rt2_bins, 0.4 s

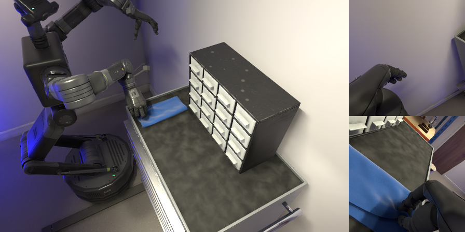R 323 -410 22, 0 -5 -100, 5 -100 5, 4, tips 16 34 125, 24 53 126, 6 54 126, -10 40 66, -22 39 59. L 500 -62 201, 0 0 -100, -100 0 0, 96, tips 15 12 123, 21 -106 124, 4 -106 125, -13 -107 122, -28 -104 102. Camera 162 -1134 796, 27 62 -74, 90 -44 -4

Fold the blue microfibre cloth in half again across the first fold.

0 128 124 128 128 128 128 255 128 136 126 127 124 126 128 123 127 128 128 127 128 128 127 128 128 128 128 128 128 0 128 128 128 128 128 128 128 128 128 128 128 128 128 128 128
